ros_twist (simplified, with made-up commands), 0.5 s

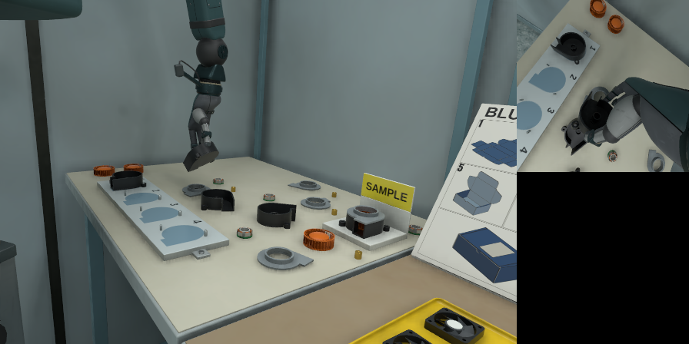R 428 -152 114, -50 -40 -77, 52 58 -63, 45, tips 15 6 125, 15 88 125, 6 45 62. Base. Camera -354 -562 286, 92 31 -24, 33 -94 5

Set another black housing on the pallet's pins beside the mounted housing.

twist: {linear: {x: -0.106, y: 0.087, z: -0.001}, angular: {x: 0.42, y: 0.44, z: 1.29}}
gripper: {position: 0.030}
thumb: {thumb_x: 0.000, thumb_y: 0.000, thumb_z: 0.000}
index: {index_x: 0.000, index_y: 0.000, index_z: 0.000}
middle: {middle_x: 0.000, middle_y: 0.000, middle_z: 0.000}
cmd_vel: {linear: {x: 0.000, y: 0.000}, angular: {z: 0.000}}
